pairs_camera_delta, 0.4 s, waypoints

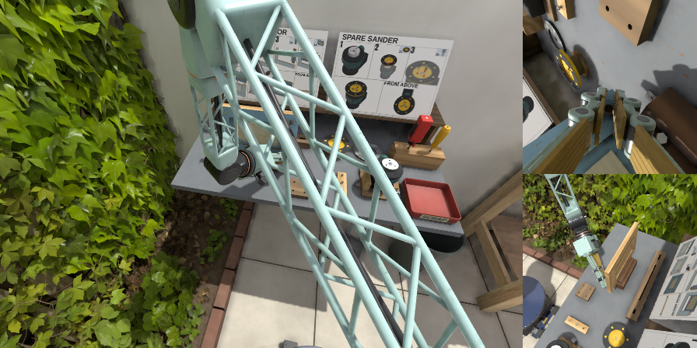R 99 -63 983, 63 -12 77, -69 36 63, 12. Camera 1582, 0 -66 -75

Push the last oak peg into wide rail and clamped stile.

position x=+0 y=+0 z=+0 rotation rx=+0.1 ry=+0.0 rz=+0.0 grip=+18
